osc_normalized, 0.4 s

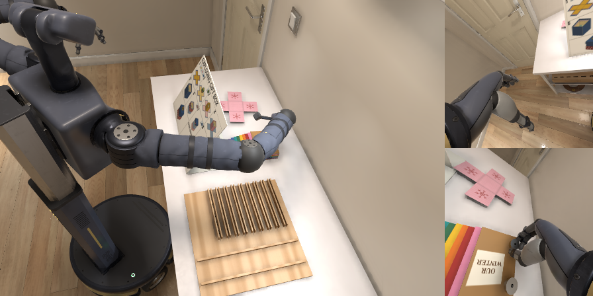R 657 -365 57, 1 0 -100, 83 55 0, 12, tips 24 32 123, 18 67 126, 5 51 121, -10 43 56, -22 42 51. L 317 374 282, 0 0 -100, -100 0 0, 96, tips 15 12 123, 21 -106 124, 4 -106 125, -13 -107 122, -28 -104 102. Base. Camera -168 -729 1002, 50 38 -78, 66 -75 6

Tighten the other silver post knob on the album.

[0.000, 0.000, 0.000, 0.000, 0.000, 0.000, 0.32, -0.026, -0.079, 0.008, 0.009, 0.076, -0.005, -0.002, 0.119, 0.014, -0.004, 0.003, 0.020, -0.003, -0.006, 0.026, 0.000, 0.000, 0.000, 0.000, 0.000, 0.000, -1.00, 0.000, 0.000, 0.000, 0.000, 0.000, 0.000, 0.000, 0.000, 0.000, 0.000, 0.000, 0.000, 0.000, 0.000, 0.000, 0.000, 0.000, 0.000]
